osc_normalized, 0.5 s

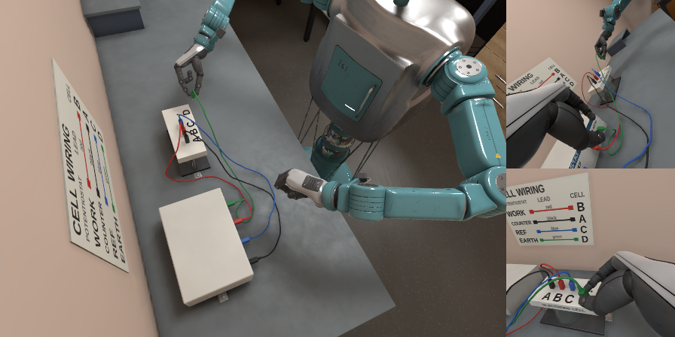R 584 -238 1063, 28 67 -69, 93 -36 2, 1, tips 15 35 124, 17 57 125, 7 45 63. L 547 185 1046, 15 -31 -94, -42 84 -34, 13, tips 15 -27 125, 15 -66 125, 7 -44 74. Base. Camera 832 374 1711, -33 -38 -87, -81 58 6

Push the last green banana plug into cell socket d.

[0.249, -0.042, -0.034, 0.352, -0.113, -0.031, 1.00, 0.006, 0.005, 0.000, 0.000, 0.000, 0.000, 0.000, 0.000, 0.000, 0.000, 0.000, 0.000, 0.000, 0.000, 0.000, 0.73, 0.000, 0.000, 0.000, 0.000, 0.000, 0.000, 0.000, 0.000, 0.000, 0.000, 0.000, 0.000]
